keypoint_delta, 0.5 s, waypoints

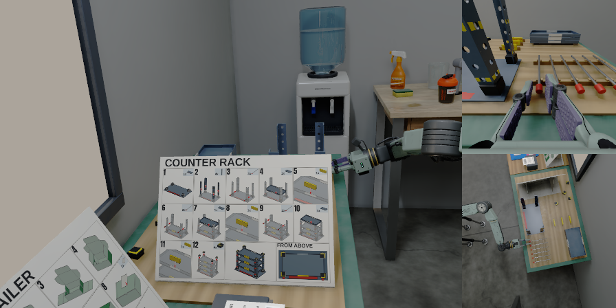R 298 585 1402, -93 31 18, 19 0 98, 23. Base. Camera 627, -2 33 94, 100 7 0

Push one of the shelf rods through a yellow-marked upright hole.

R496506501500498504498498495 B500500500
